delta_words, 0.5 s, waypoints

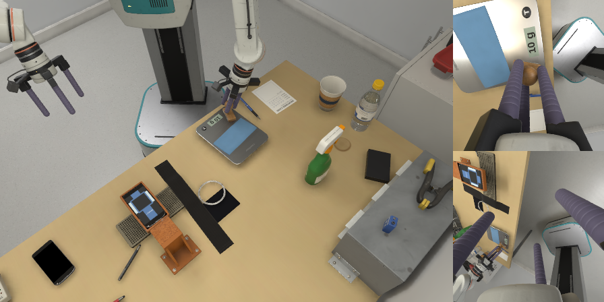R -500 741 665, 28 91 -32, -95 22 -24, 116. L -21 907 795, -29 95 -9, -71 -15 69, 30. Camera 980, -3 83 55, 100 3 0

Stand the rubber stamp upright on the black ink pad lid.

R right 0 L right 14 up 43 near 6 ccw 10 close 10
